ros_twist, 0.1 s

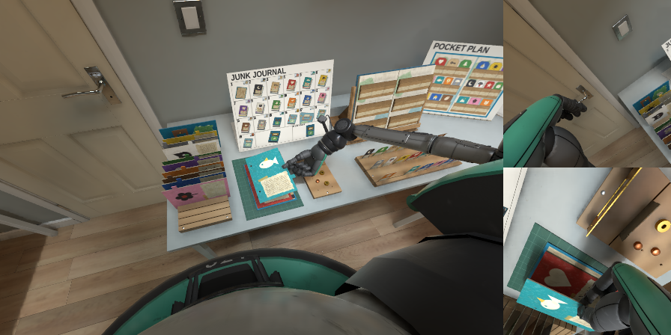R 397 -227 51, 0 98 -20, -13 -20 -97, 0, tips 15 40 124, 17 52 126, 6 45 63, -10 43 56, -22 42 51. L 407 274 507, 0 0 -100, -100 0 0, 96, tips 15 12 123, 21 -106 124, 4 -106 125, -13 -107 122, -28 -104 102. Base. Head -14 54. Camera 83 -18 576, 54 -14 -83, -25 -97 1

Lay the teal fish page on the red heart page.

right_twist: {linear: {x: 0.006, y: -0.001, z: -0.048}, angular: {x: -0.01, y: -0.04, z: -0.04}}
right_gripper: {position: 0.000}
right_thumb: {thumb_x: 0.000, thumb_y: 0.000, thumb_z: 0.000}
right_index: {index_x: 0.000, index_y: 0.000, index_z: 0.000}
right_middle: {middle_x: 0.000, middle_y: 0.000, middle_z: 0.000}
right_ring: {ring_x: 0.000, ring_y: 0.000, ring_z: 0.000}
right_little: {little_x: 0.000, little_y: 0.000, little_z: 0.000}
left_twist: {linear: {x: 0.000, y: 0.000, z: 0.000}, angular: {x: 0.00, y: 0.00, z: 0.00}}
left_gripper: {position: 0.096}
left_thumb: {thumb_x: 0.000, thumb_y: 0.000, thumb_z: 0.000}
left_index: {index_x: 0.000, index_y: 0.000, index_z: 0.000}
left_middle: {middle_x: 0.000, middle_y: 0.000, middle_z: 0.000}
left_ring: {ring_x: 0.000, ring_y: 0.000, ring_z: 0.000}
left_little: {little_x: 0.000, little_y: 0.000, little_z: 0.000}
cmd_vel: {linear: {x: 0.000, y: 0.000}, angular: {z: 0.00}}
head: {pan: 0.00, tilt: 0.00}
